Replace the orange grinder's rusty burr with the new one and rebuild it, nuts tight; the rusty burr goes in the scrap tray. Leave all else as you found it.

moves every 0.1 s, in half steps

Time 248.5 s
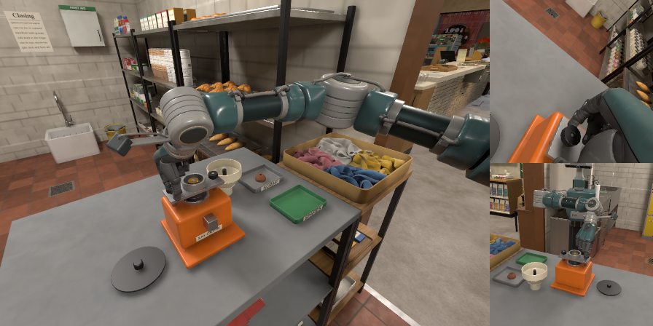C528 R459574354500600500439500579022t516524625i516578626m506544574r490540566l479539560e551527369

R513498543i499490499
R475498552i499492499
R456502523i500498500
R461502485i500501500
R464500468
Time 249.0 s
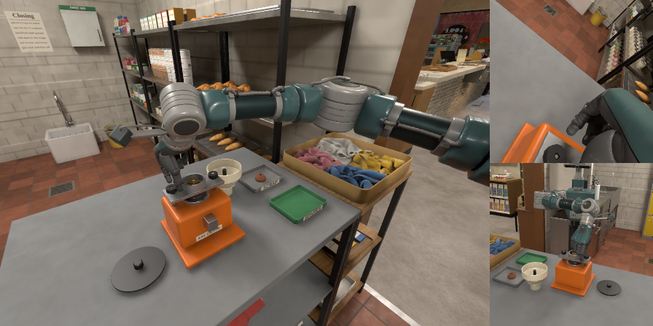C528 R454574361501600500439501579022t506520624i515570626m506544574r490540566l479539560e550529368

R467498465t508502500
R491500450t513507500e485496478
R524500444t513512500e504488504
R543500473t503504500
R542496510t499500500
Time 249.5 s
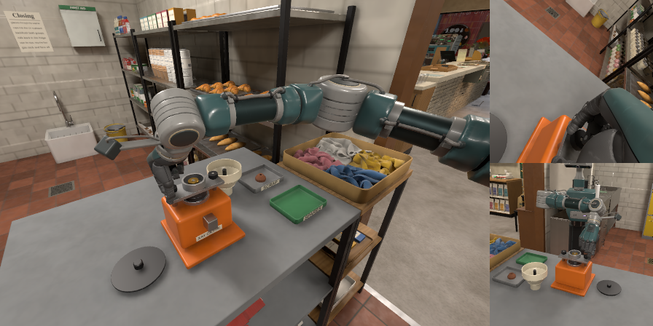C528 R456574351500600500438500579019t518525625i516573626m506544574r490540566l479539560e548527366

R539498526t497498500
R542500532i498495499
R513498543i498489499
R473498550t499500500
R457502525i500498500
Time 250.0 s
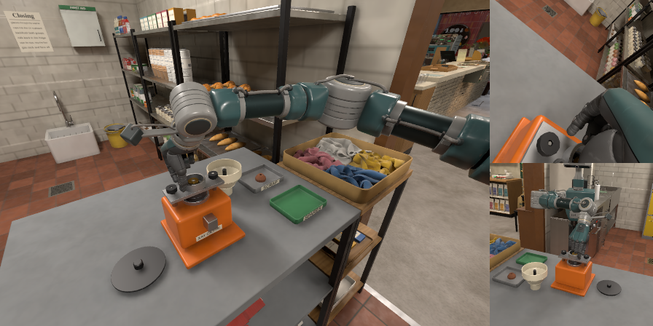C528 R458574362500600500439500579018t515523625i515569626m506544574r490541566l479539560e553528371

R461502485i500501500
R464498468
R467498465t508502500e471498458
R493500452t512508500e485492478
R525500445t511512499e506490506
